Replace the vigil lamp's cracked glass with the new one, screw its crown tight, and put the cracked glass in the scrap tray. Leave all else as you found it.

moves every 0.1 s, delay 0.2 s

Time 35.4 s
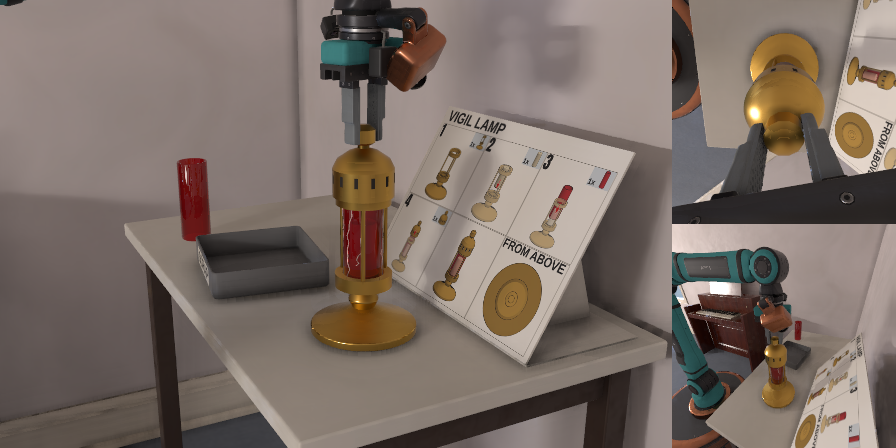C517 R508551514500600500565501576031

R499497500501430500500
R499497500501429500500
R499497500501429500500
R499497500501429500500
R499497500501429500500
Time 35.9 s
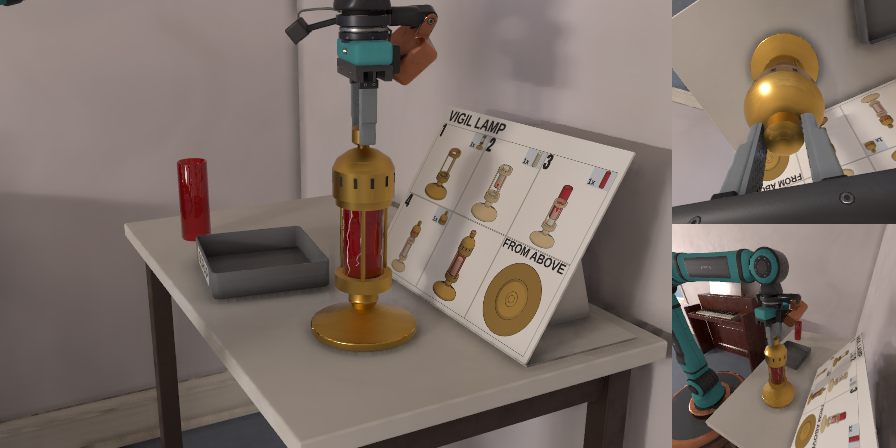C517 R508550514500600500468500595031

R499497500501429500500
R499497500501429500500
R499497500500431500500
R499497500500441500500
R499497500500453501500
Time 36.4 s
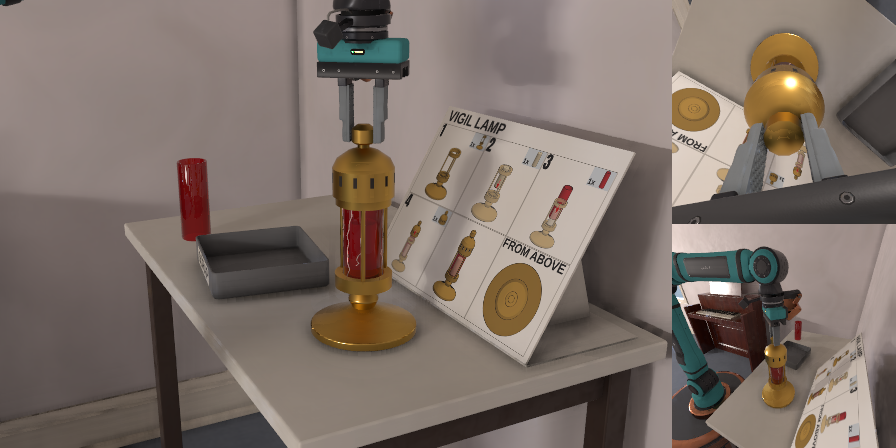C517 R508550514500600500402500521031

R499498499500471501500
hold
hold
R499498500
hold
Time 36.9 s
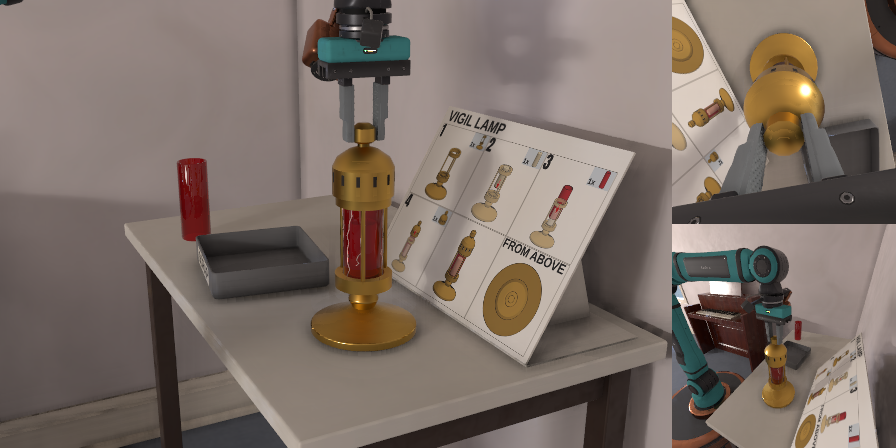C517 R508550514500600500405500469031

hold
R499493499500503500500
R499485499500506500500
R498473498500512500500
R498466496500518500500
R496468487500522500500
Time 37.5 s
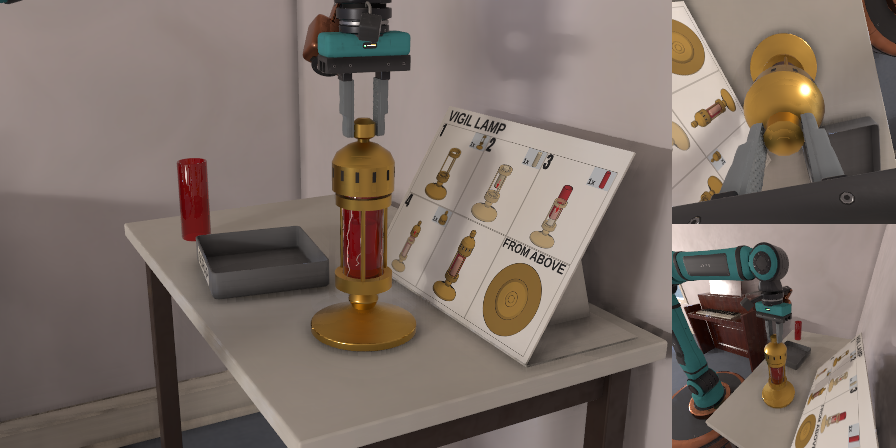C517 R508548514500600500404500473031

R494477476500524500500
R492488466500524500500
R491496461500524499500
R491503461500524499500
R492508463500524500500
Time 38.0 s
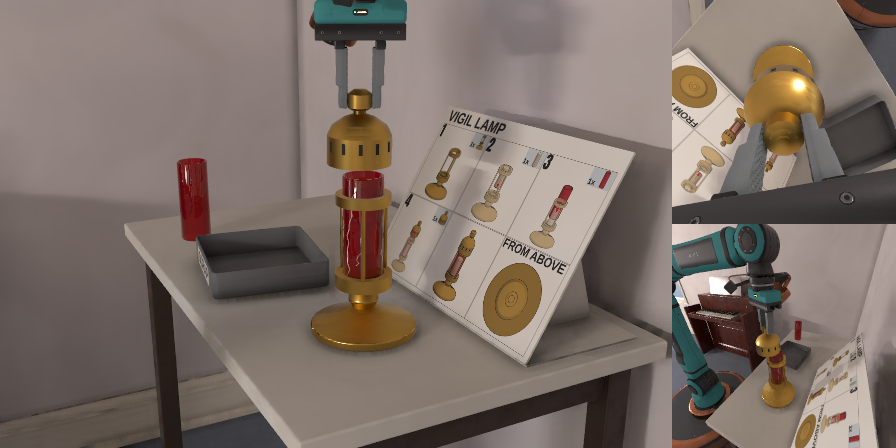C517 R505538504499600500400499508031

R493512469500524500500
R494515476499524500500
R495517481499525500500
R496519485499525500500
R496522487500524500500
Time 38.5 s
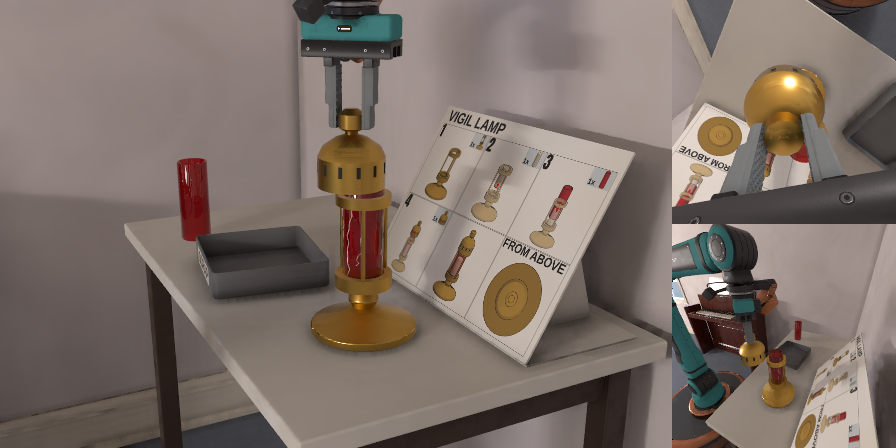C517 R503543493500600500408499539031

R496525488500524500500
R496526489500524500500
R497526489500524500500
R497526489500524499500
R497526488500524499500
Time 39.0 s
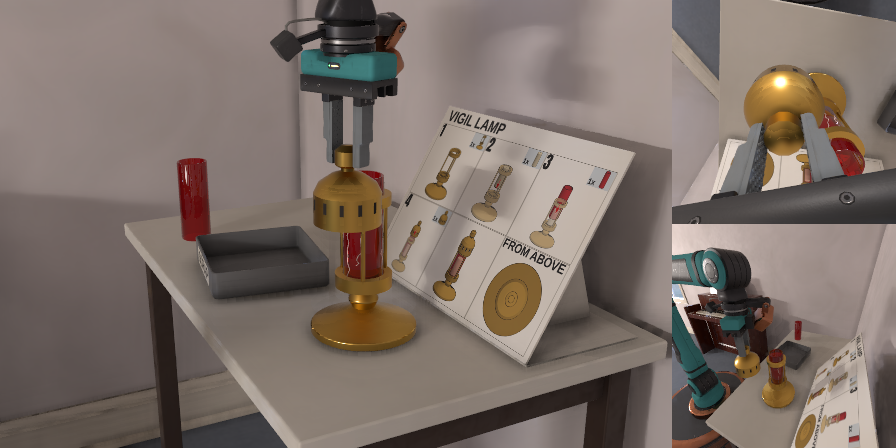C517 R502553488499600500427499569031

R496526489500524499500
R496526489500524500500
R497527489500524500500
R497527489500524500500
R497527489500525500500
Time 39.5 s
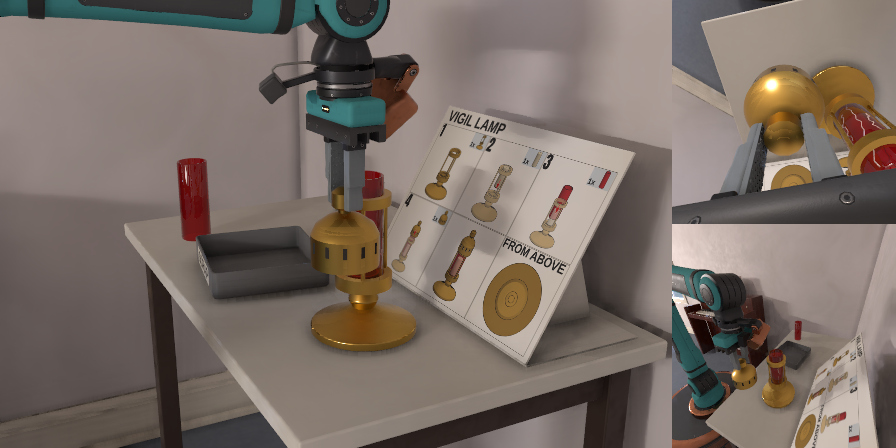C517 R501565483500600500456499590031

R496526489500525500500
R497525489500524500500
R497525490499524500500
R497524491499524500500
R497525492500523500500
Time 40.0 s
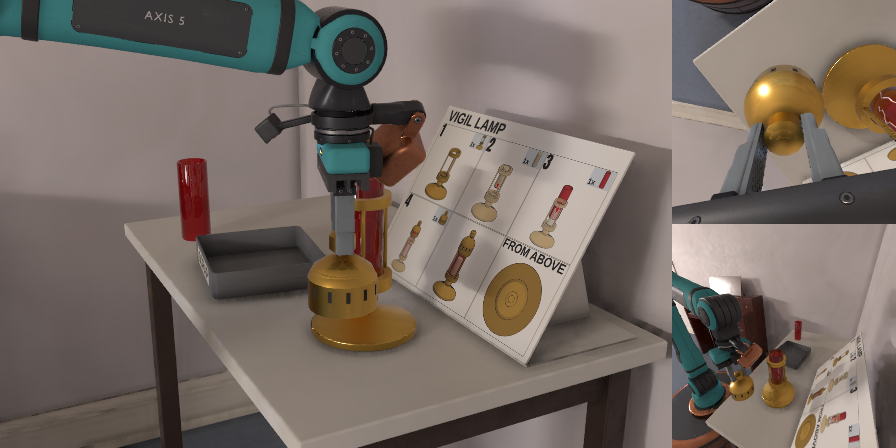C517 R500577478500600501490499599031

R497534493500517500500
R498544494
R498543496
R499534497
R499522499
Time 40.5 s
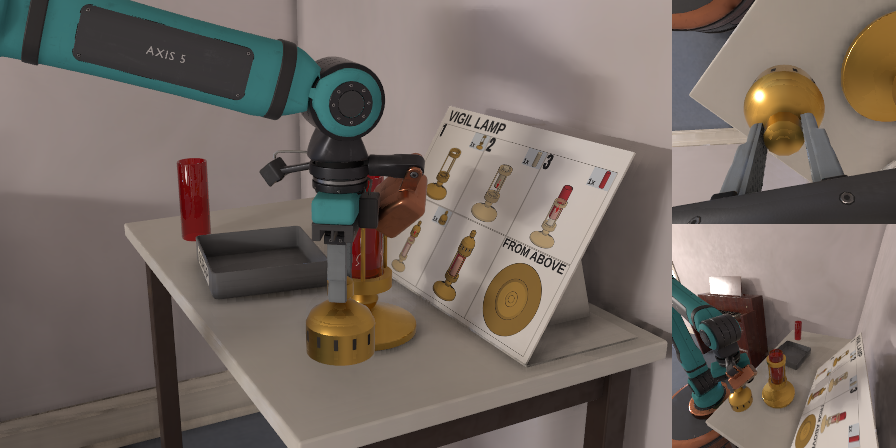C517 R500591475499600500515500599031

R499515499
R499508500
R499503500500500499531
hold
hold
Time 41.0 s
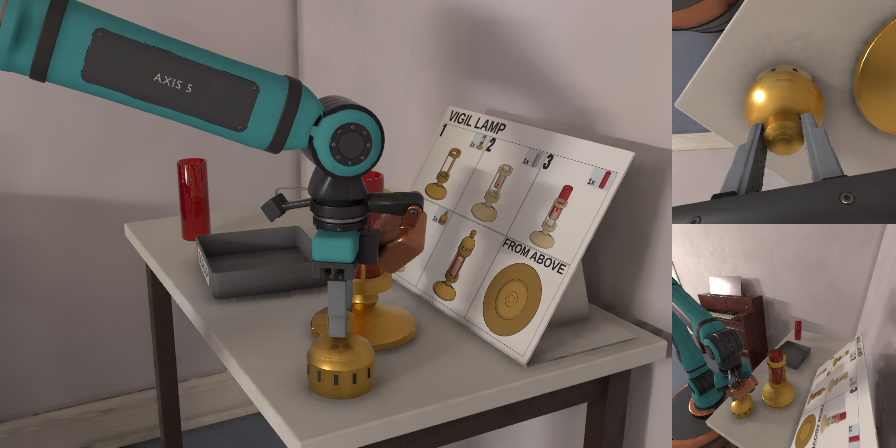C517 R500600475500600500516500599031

hold
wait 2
R499492500
R499483500
R496468502
R494457505500499499500
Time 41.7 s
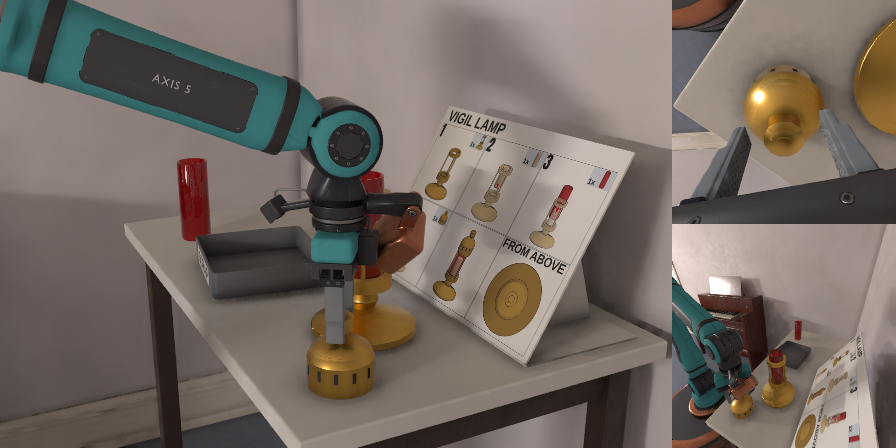C517 R500600475500600500516500599062

R491455509501495494500
R490460512502490490500
R488466515503486486500
R488469517503484485500
R488470521503484484500
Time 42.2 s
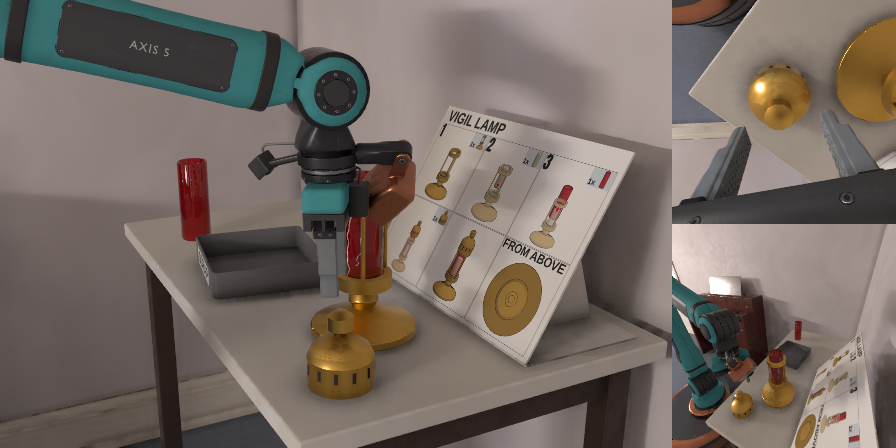C517 R497585478505600501511498599062

R490469524503484484503
R494469528504484484500
R498469530504484484509
R502470529504484484500
R504472528504484484507
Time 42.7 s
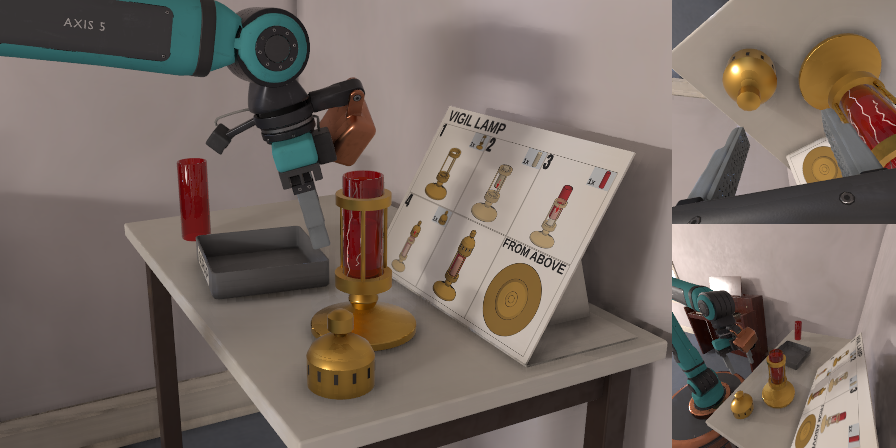C517 R493572487526596509487495599065

R506473528504484483500
R507474528504484483506
R509474529504485484500
R509474528503486485500
R508478524503488488500
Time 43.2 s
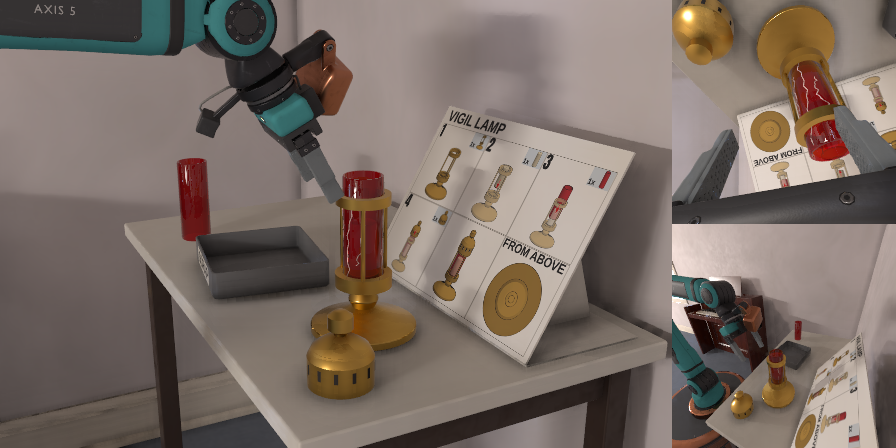C517 R495561499544587522463496593086

R505484517502491491500
R503491509
R501495504501498498506
hold
R499499500500500500497
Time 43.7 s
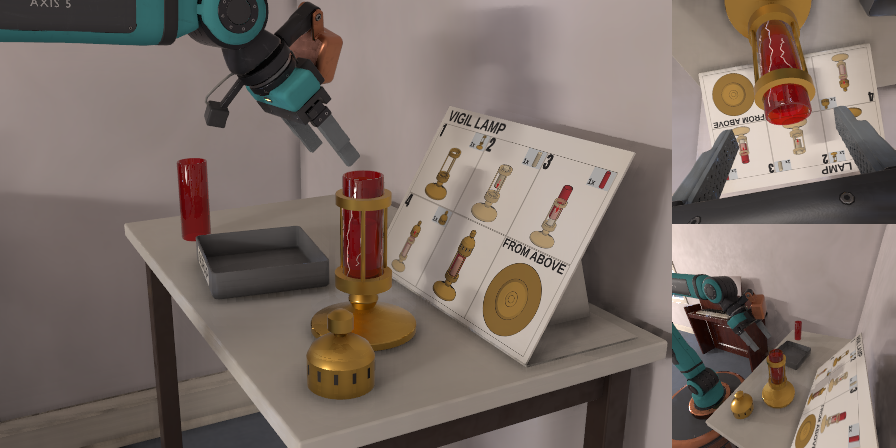C517 R498553508553578532448500586086

hold
hold
hold
hold
R503503502501500500497
R508508505501500499490
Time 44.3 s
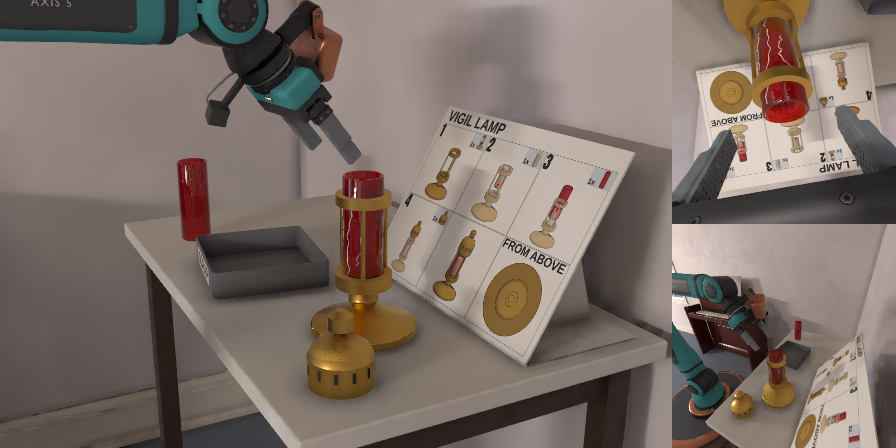C517 R498553508553578532448500585089

R516518509
R521525512500500500496
R522526513
R519522511500500500496
R514517508
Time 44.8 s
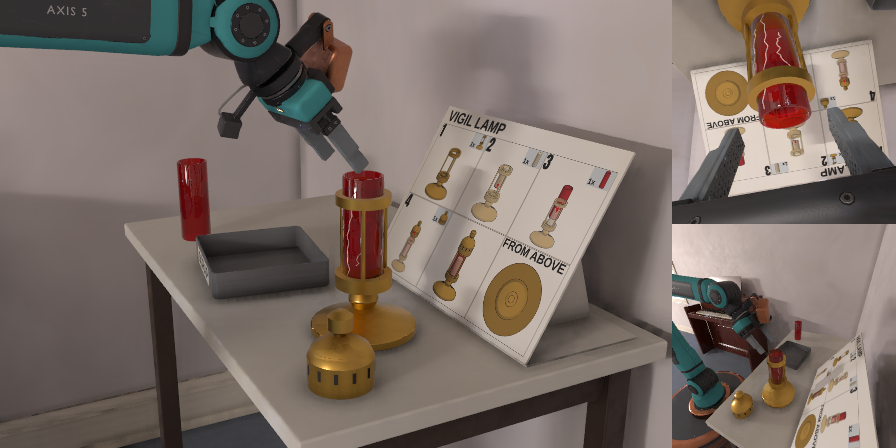C517 R502558511554578533448500585075

R510512506
R506507504
hold
hold
R499499499500500500481
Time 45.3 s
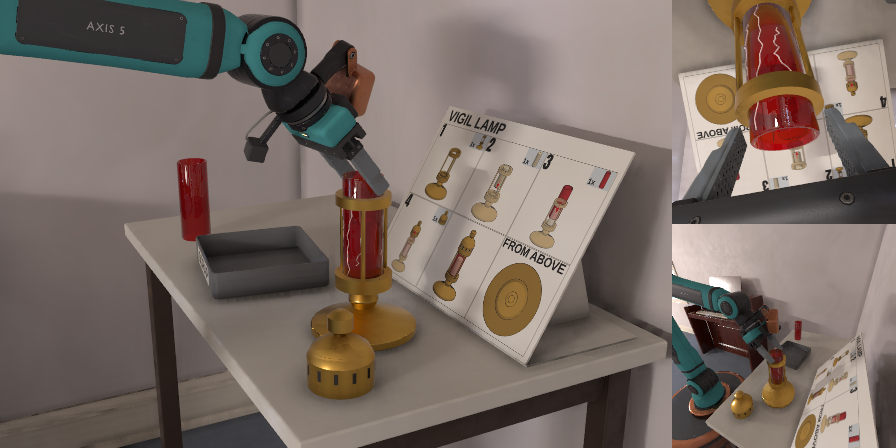C517 R509565515553578533448499585071

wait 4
R499499500500500500494
hold
hold
R499491499
R499481499
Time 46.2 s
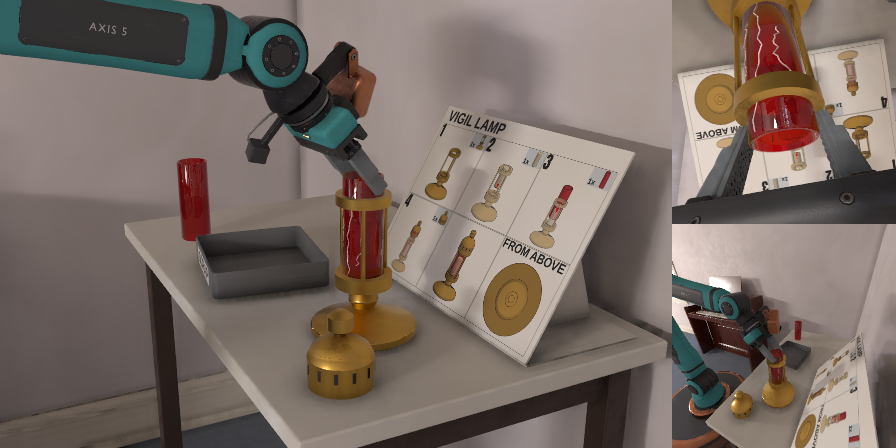C517 R509565515554578533448500585056

R500465499
R499452499
R499444499
R499441499500500499500
R499440500
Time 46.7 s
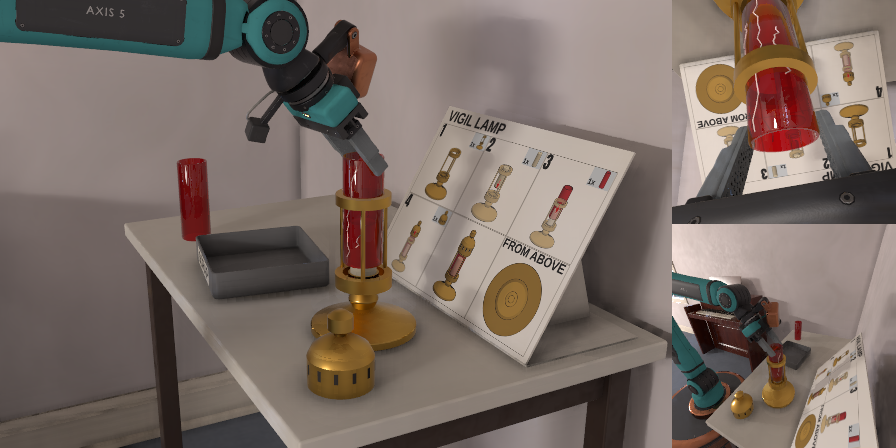C517 R509557515553578533448500585056

R498443502
R490452513500498500500
R480464526500495500500
R470481540500492500500
R463497549501490499500
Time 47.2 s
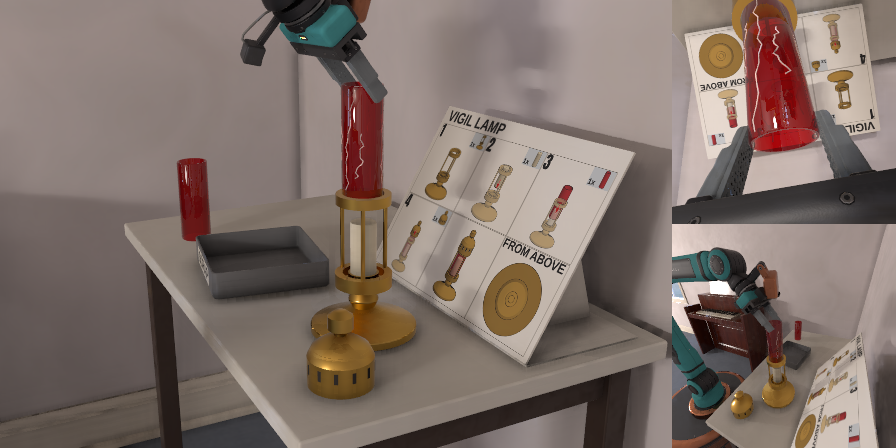C517 R508532517553578533447500585056

R461513553501489500500
R460526553501487500500
R462535550501486500500
R463541548500486500500
R464542547500486500500
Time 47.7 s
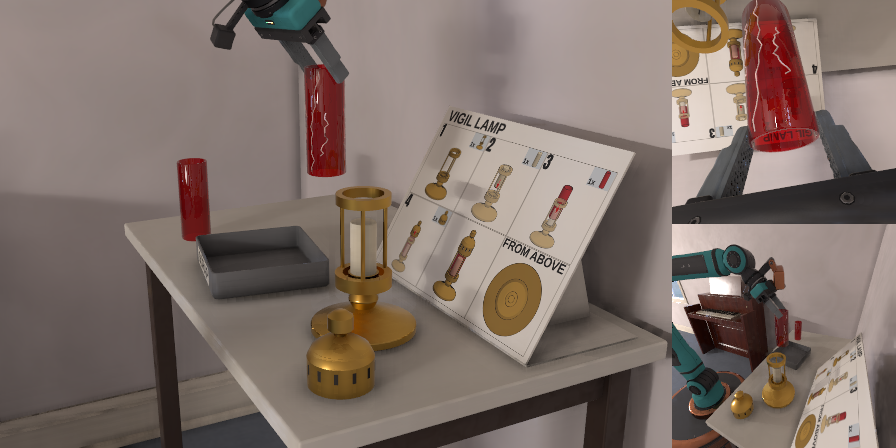C517 R494533535549578540437500578056

R465543546500487501500
R465544546501487501500
R465544546501487501500
R465543545501486500500
R467541542500487500500
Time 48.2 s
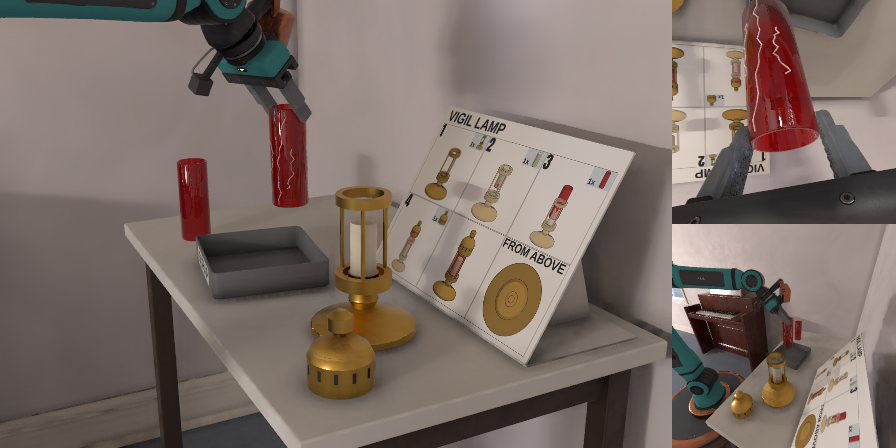C517 R480550555541578548423500564056

R473534534500489500500
R480524524500492500500
R488513513
hold
R498501501
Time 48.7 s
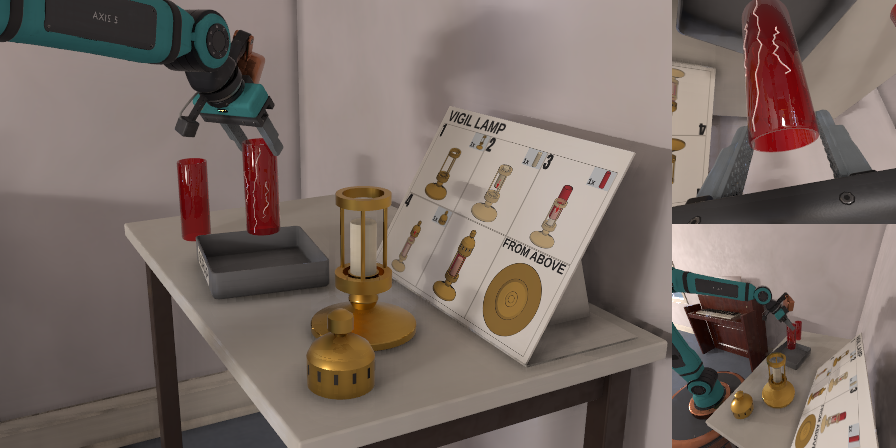C517 R467566571532578554414501551056

hold
hold
hold
R499505499
R499513499
R499525499
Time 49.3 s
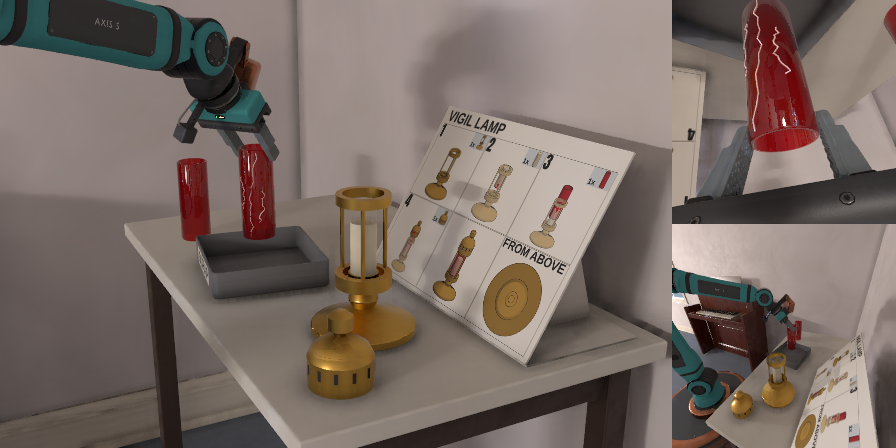C517 R466568573531578555413500549056

R500532499
R499532499
R499524499
R499517499
R499511499
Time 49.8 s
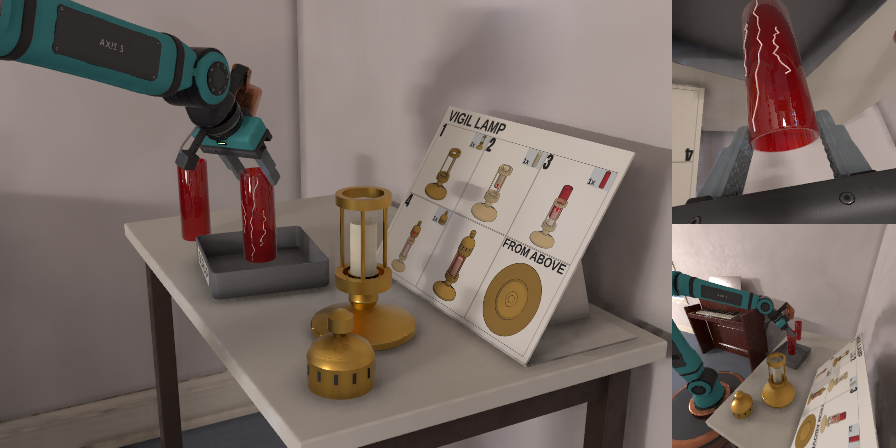C517 R466579573531578555413500549056

R500507499
R500503499500500500529
hold
hold
hold
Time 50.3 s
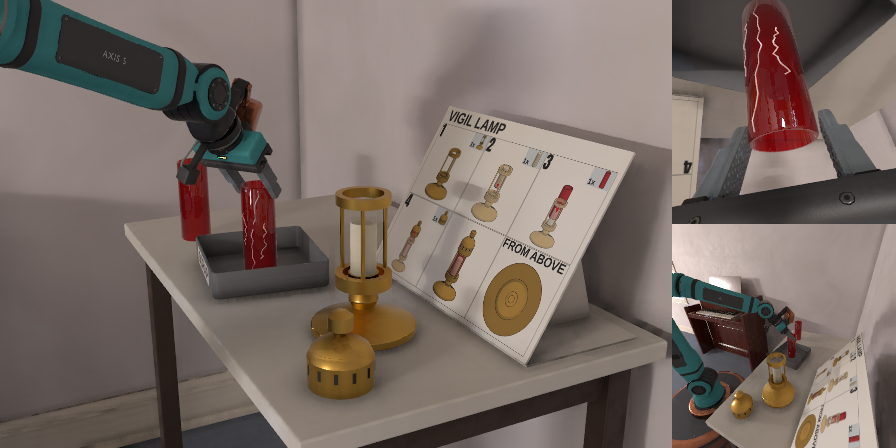C517 R466583573531578555413500549081

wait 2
R497492495
R493484490
R485469484
R477460485500499500500
R467464503501495500500
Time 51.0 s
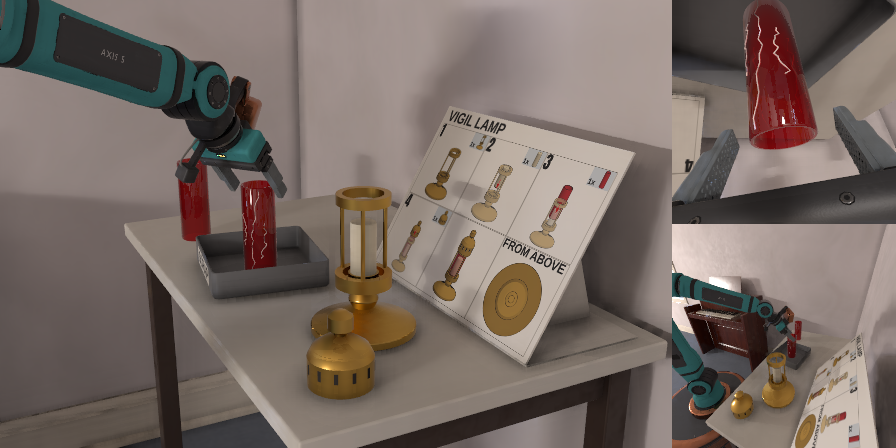C517 R465582572531578555413500549085

R459477526501491500505
R455491547501488500500
R454498556501487500500
R454500558501488500500
R455501558501488500500
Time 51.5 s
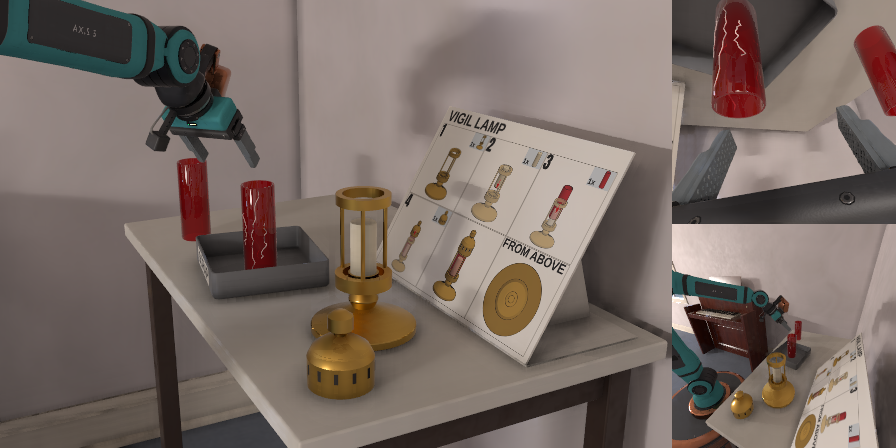C517 R452570576527577558409500542090

R456501557502488501500
R458502555502488501503
R465501545502490501500
R474501532501493500495
R485499518501496500500
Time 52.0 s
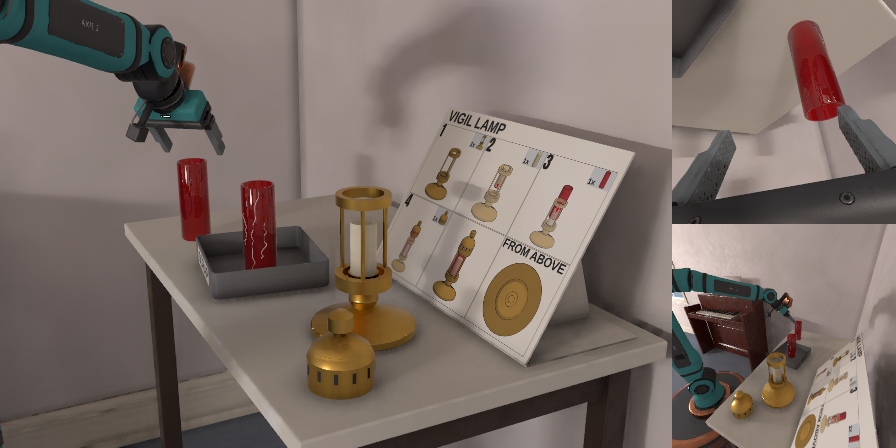C517 R434570600517576562404500526093

hold
hold
hold
hold
hold
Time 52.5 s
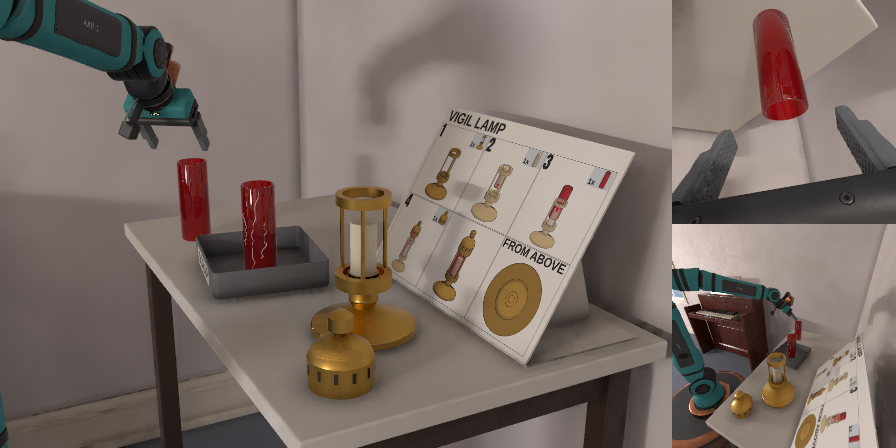C517 R427571608513576564402500520088

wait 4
R500498498
hold
hold
R501503503500500500503
R502509509500500500492
R504519519
R506526525500500500488
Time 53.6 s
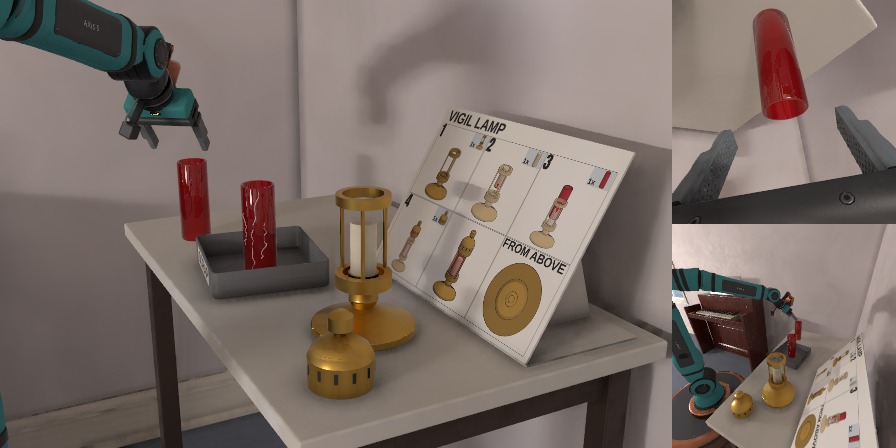C517 R427571608513576564402500520091

R506527526
R505523523500500500495
R503517517
R502513513
R501507507
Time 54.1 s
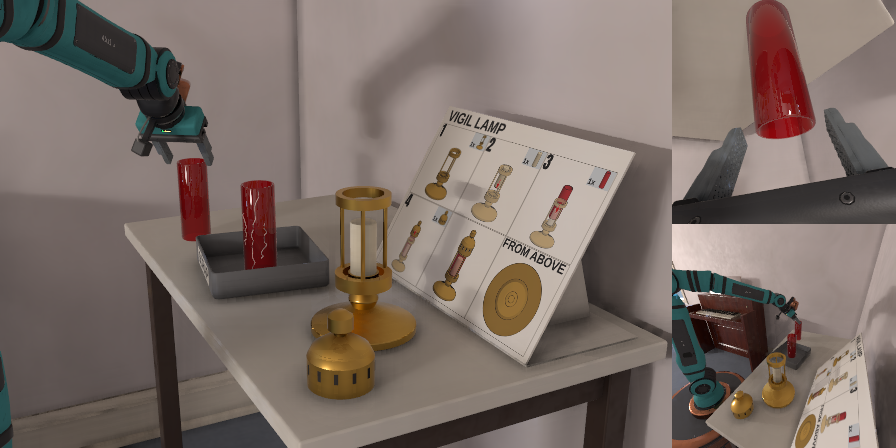C517 R429581618513576563402500520070

hold
hold
R500499499500500500482
hold
hold
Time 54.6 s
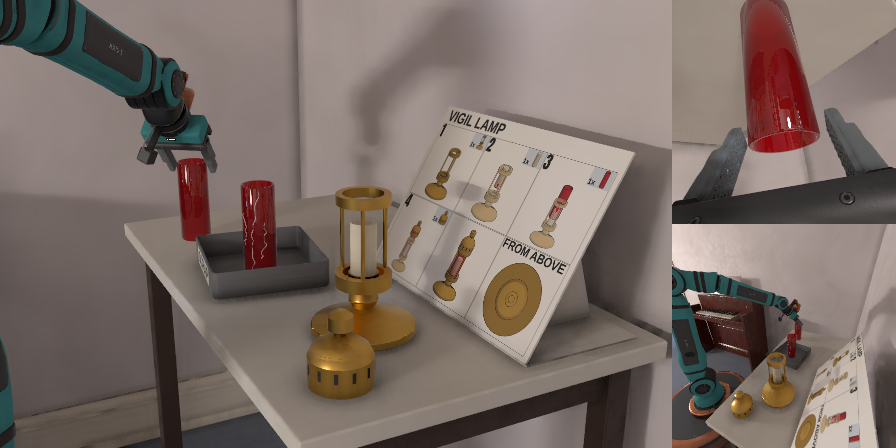C517 R430585622513576564402500520070

hold
hold
R500499499501500500496
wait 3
R500490499
R501480498
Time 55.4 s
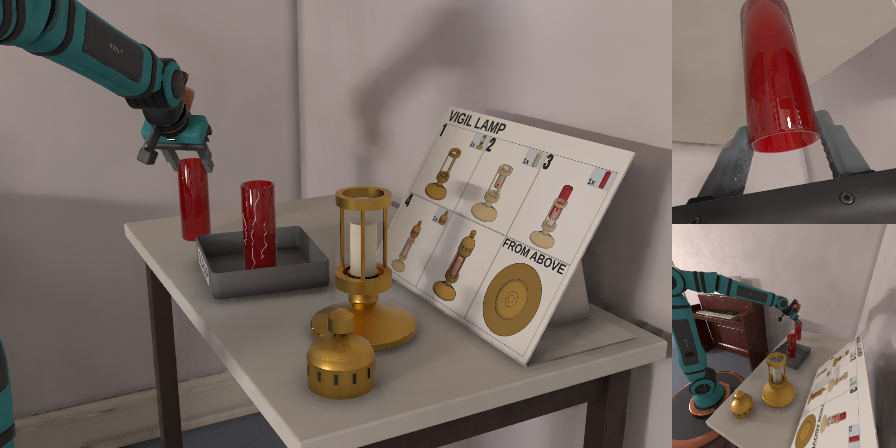C517 R430585622513576564402500520055

R504462493500502499500
R508448487500504499500
R514439479500509500500
R519437472500512500500
R523439467500515500500
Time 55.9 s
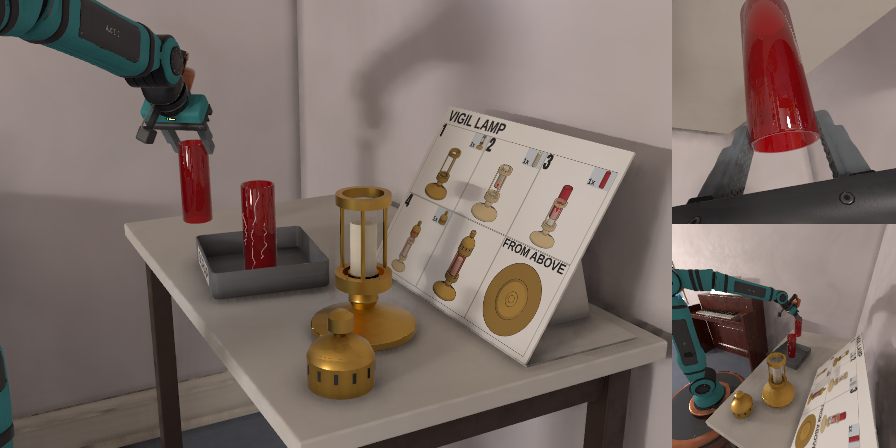C517 R433570619516576563403500524055

R526440464501515500500
R529444461501516500500
R531447457501516499500
R534455453500515499500
R537462449500513499500
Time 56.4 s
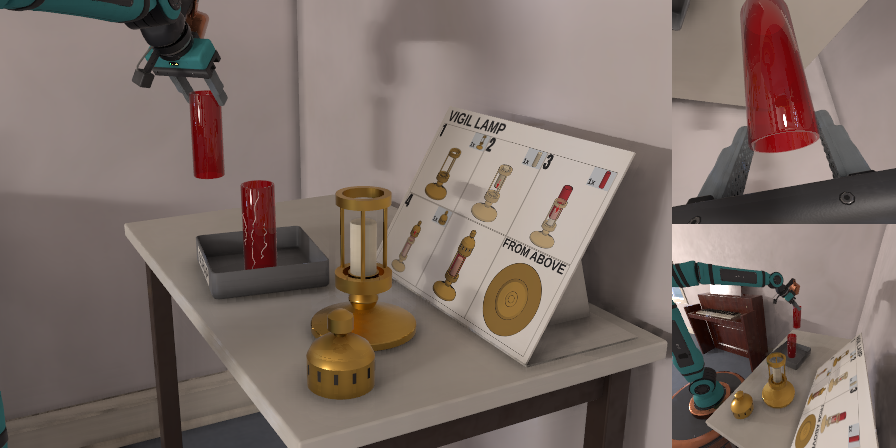C517 R442549606527576559409499542055

R539472445500511500500
R541480442500510500500
R541486440500510500500
R542489440500510499500
R542489440499509499500
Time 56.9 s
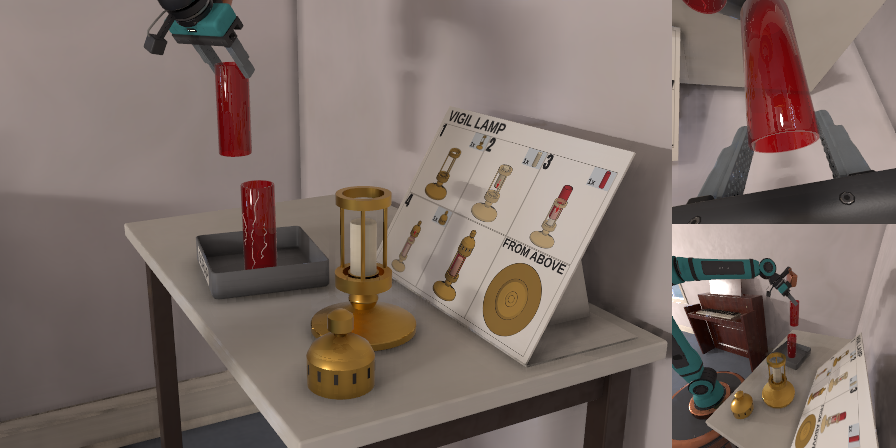C517 R458535585537576554418499557055

R542490440499509499500
R542490440499509500500
R541491440500509500500
R541490440500509499500
R541491440500509499500
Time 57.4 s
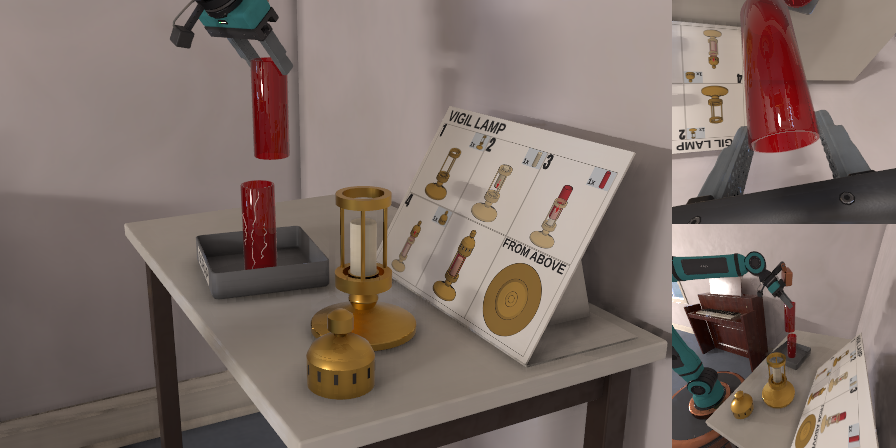C517 R478531558544576548427499568055

R542491440500510499500
R542493439499510500500
R543495439499512500500
R542496440499512499500
R539499444500513499500
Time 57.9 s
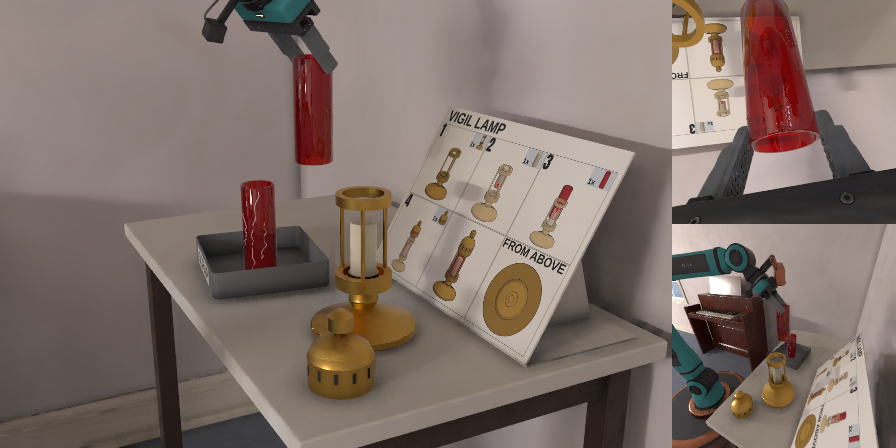C517 R496528533550576542436499577055

R534502450500511499500
R523508465500508500500
R513512479
R505511491
hold
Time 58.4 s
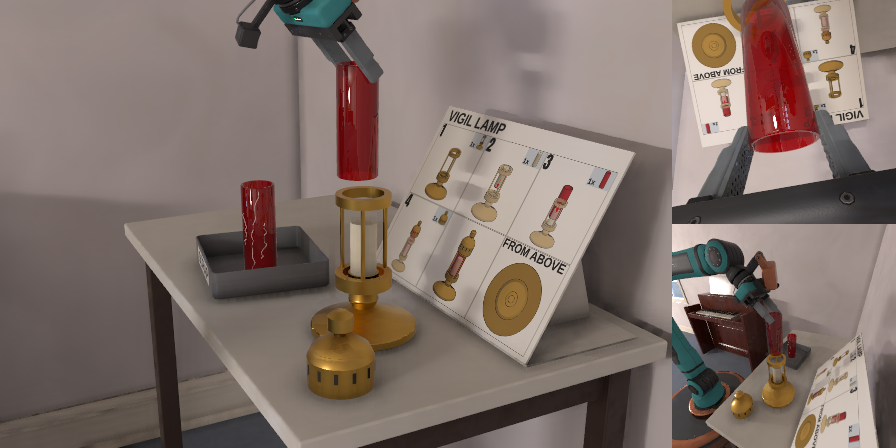C517 R508530516555576535447499585055

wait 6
R499499500
hold
hold
R499499500
R500501500
R500503501
R500504500
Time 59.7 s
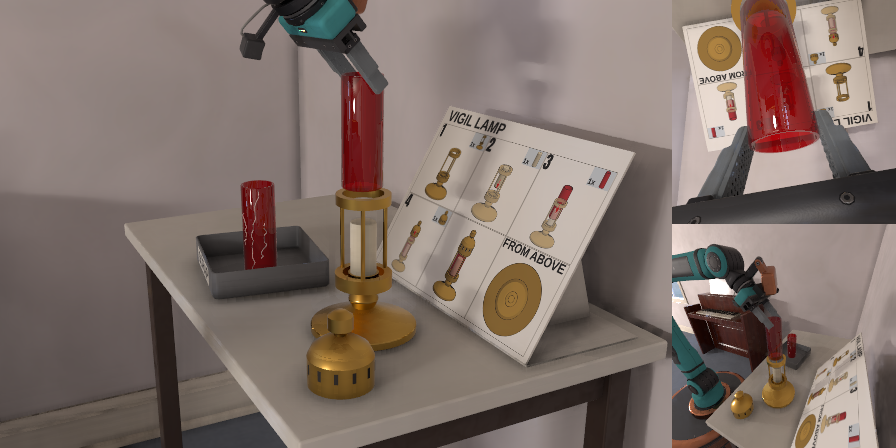C517 R509532515555576534448499585055

R499504500
R499504499
R499504499
R499504499
R499503500
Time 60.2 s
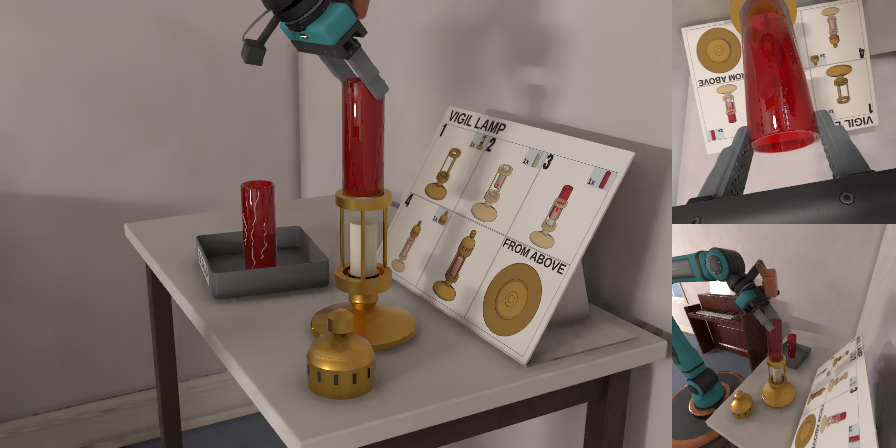C517 R509534515555576534448499585055

hold
R499500500
R499499499
hold
hold
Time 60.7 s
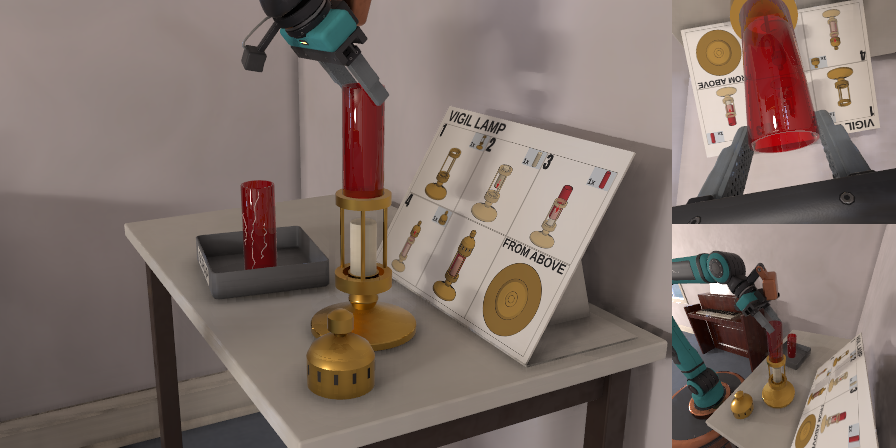C517 R509536515555576534448499585055

R499505499
R499513500
R499525500
R499535500
R498542499
R498544499
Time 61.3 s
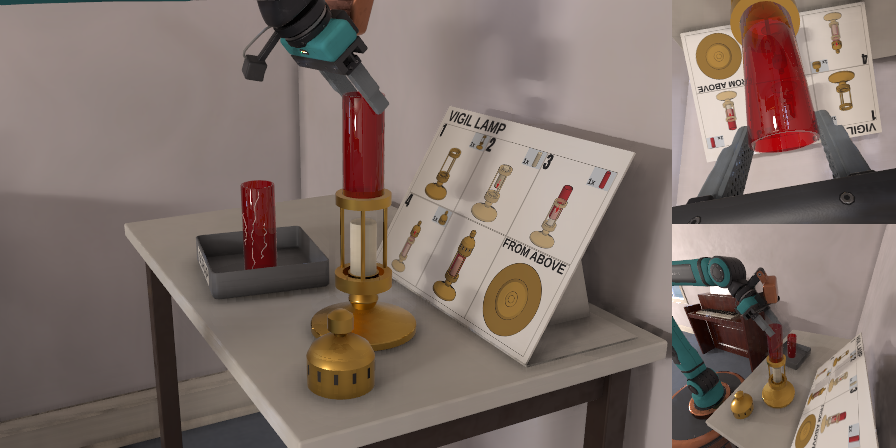C517 R509542515555576534448499585055

R498541499
R499537500
R499529500
R499522499
R498515499
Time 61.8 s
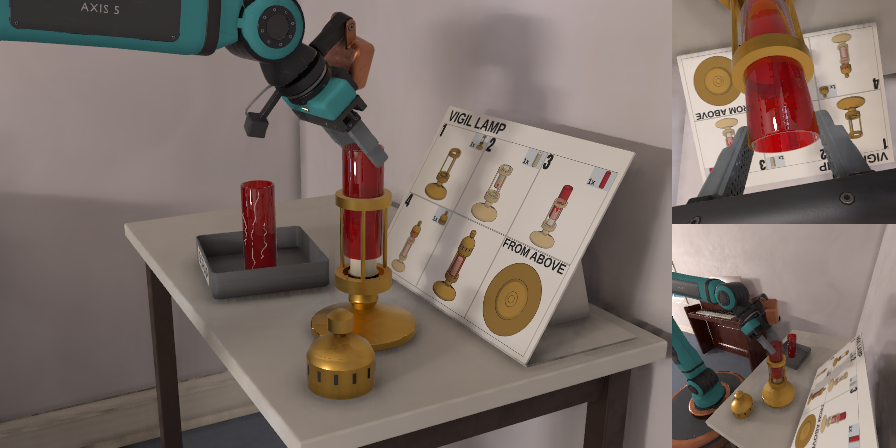C517 R509558515555576534448499585055

R498511499
R499507500
hold
hold
hold
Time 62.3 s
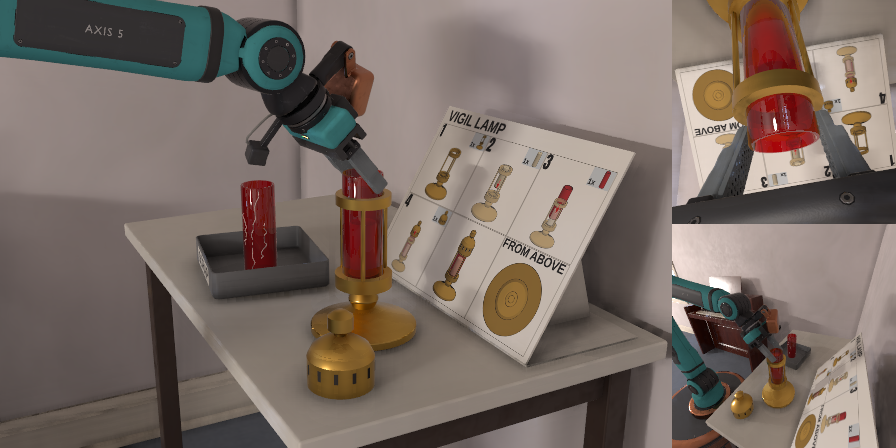C517 R509565515555576534448500585055

hold
R499499499500500500526
hold
hold
hold
R497495498
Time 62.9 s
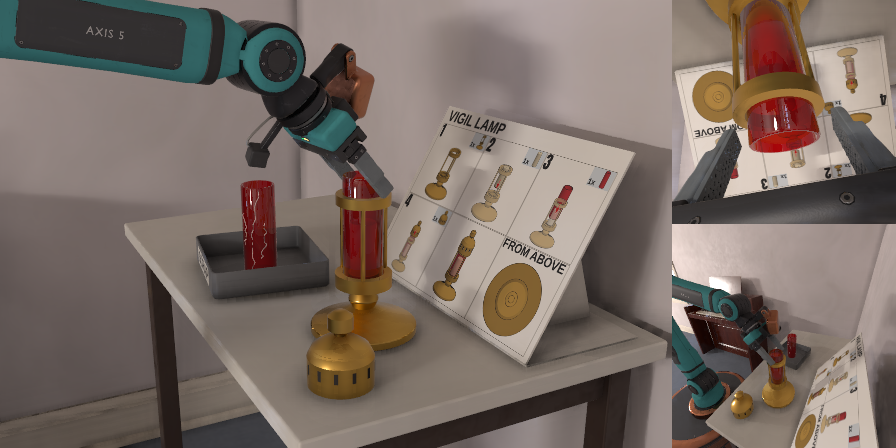C517 R509566515555576534448500585081

R493489496
R485479489
R477468481500501500500
R475470474499504503503
R480482472498509509500
R489500472497513514494
